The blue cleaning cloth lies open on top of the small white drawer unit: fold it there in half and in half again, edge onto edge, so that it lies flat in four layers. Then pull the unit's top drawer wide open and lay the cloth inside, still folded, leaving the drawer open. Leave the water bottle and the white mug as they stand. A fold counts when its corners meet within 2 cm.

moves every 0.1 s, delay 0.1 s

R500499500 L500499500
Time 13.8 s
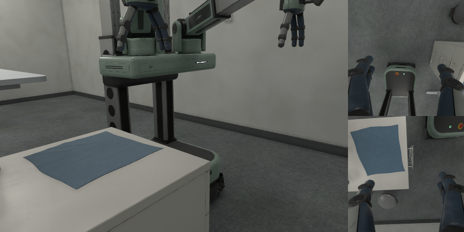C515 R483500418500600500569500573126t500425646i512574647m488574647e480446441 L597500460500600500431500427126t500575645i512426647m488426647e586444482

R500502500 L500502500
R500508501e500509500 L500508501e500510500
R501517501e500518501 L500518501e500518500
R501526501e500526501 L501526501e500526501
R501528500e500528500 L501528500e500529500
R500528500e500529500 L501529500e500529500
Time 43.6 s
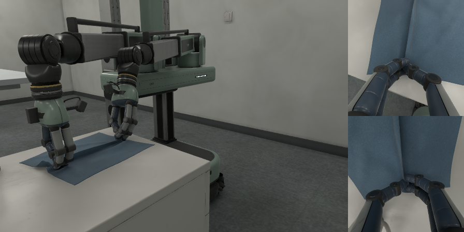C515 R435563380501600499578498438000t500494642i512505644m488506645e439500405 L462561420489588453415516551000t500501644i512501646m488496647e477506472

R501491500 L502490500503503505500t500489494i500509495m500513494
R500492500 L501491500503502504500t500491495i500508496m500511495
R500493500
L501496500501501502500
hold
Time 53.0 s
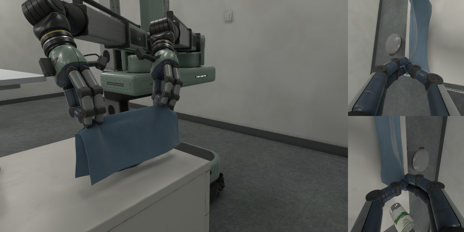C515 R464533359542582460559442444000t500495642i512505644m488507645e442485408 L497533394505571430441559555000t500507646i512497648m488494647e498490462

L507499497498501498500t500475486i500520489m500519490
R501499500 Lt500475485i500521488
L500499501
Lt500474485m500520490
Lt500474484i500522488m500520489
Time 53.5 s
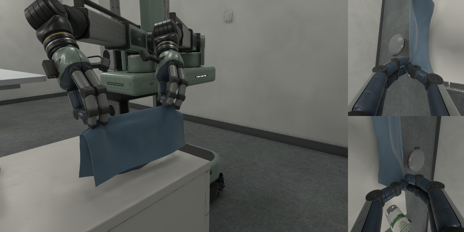C515 R466533357544579457557439445000t500495642i512505644m488507645e443486408 L500533392505569428443562555000t500506646i512497648m488495647e500491461

hold
Lt500473484m500521489
Lt500473483i500523487
hold
hold
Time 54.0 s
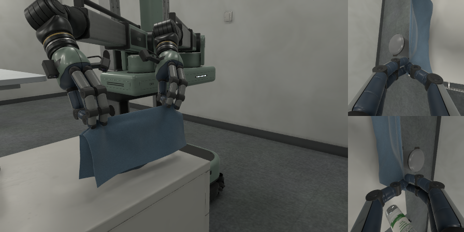C515 R466533357544579457557439445000t500495642i512505644m488507645e443486408 L500533392505569428443562555000t500506646i512497648m488495647e500492461

hold
hold
hold
hold
hold
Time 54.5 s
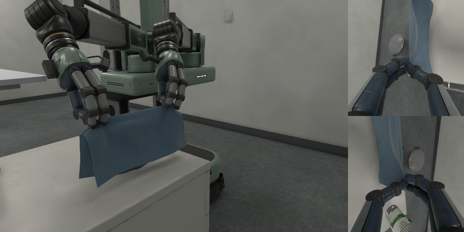C515 R466533357544579457557439445000t500495642i512505644m488507645e443486408 L500533392505569428443562555000t500506646i512497648m488495647e500492461

hold
hold
hold
hold
hold
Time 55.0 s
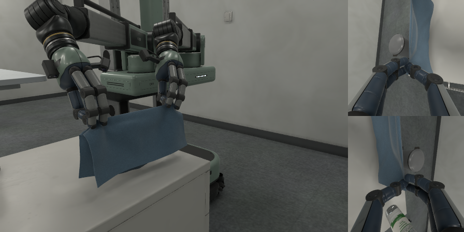C515 R466533357544579457557439445000t500495642i512505644m488507645e443486408 L500533392505569428443562555000t500506646i512497648m488495647e500492461

hold
hold
hold
hold
hold
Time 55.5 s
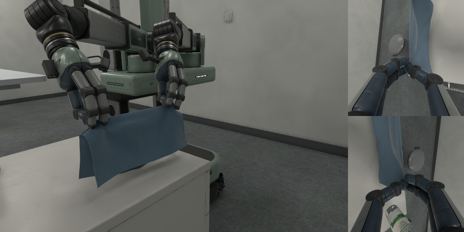C515 R466533357544579457557439445000t500495642i512505644m488507645e443486408 L500533392505569428443562555000t500506646i512497648m488495647e500492461

hold
hold
hold
hold
hold
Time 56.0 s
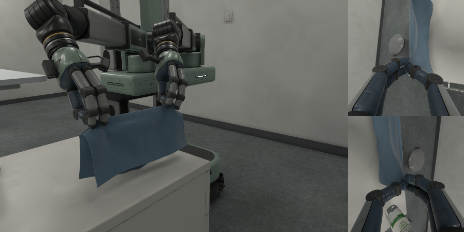C515 R466533357544579457557439445000t500495642i512505644m488507645e443486408 L500533392505569428443562555000t500506646i512497648m488495647e500492461

hold
hold
hold
hold
hold
hold
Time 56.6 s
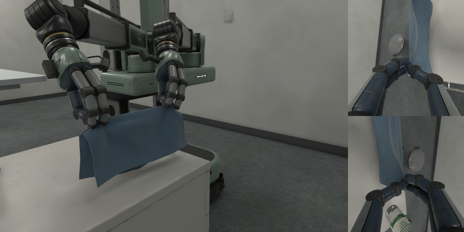C515 R466533357544579457557439445000t500495642i512505644m488507645e443486408 L500533392505569428443562555000t500506646i512497648m488495647e500492461

hold
hold
hold
hold
hold
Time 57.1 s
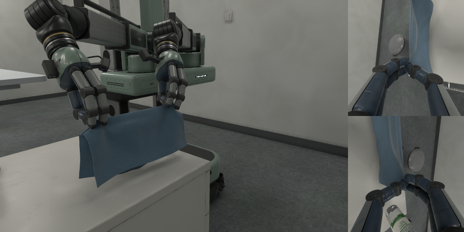C515 R466533357544579457557439445000t500495642i512505644m488507645e443486408 L500533392505569428443562555000t500506646i512497648m488495647e500492461

hold
hold
hold
hold
hold
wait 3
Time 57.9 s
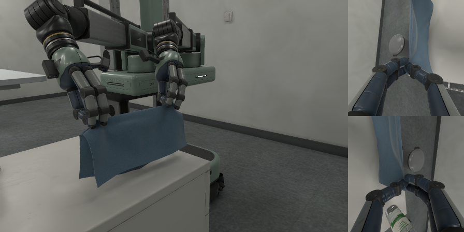C515 R466533357544579457557439445000t500495642i512505644m488507645e443486408 L500533392505569428443562555000t500506646i512497648m488495647e500492461

hold
hold
hold
hold
hold
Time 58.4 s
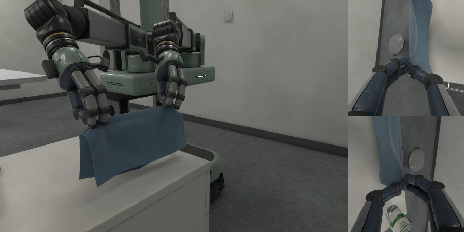C515 R466533357544579457557439445000t500495642i512505644m488507645e443486408 L500533392505569428443562555000t500506646i512497648m488495647e500492461

hold
hold
hold
hold
hold
hold
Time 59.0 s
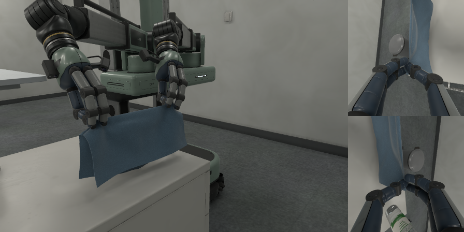C515 R466533357544579457557439445000t500495642i512505644m488507645e443486408 L500533392505569428443562555000t500506646i512497648m488495647e500492461

hold
hold
hold
hold
hold
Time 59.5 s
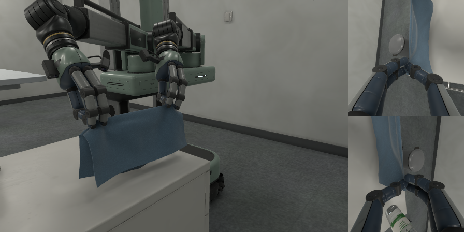C515 R466533357544579457557439445000t500495642i512505644m488507645e443486408 L500533392505569428443562555000t500506646i512497648m488495647e500492461

hold
hold
hold
hold
hold
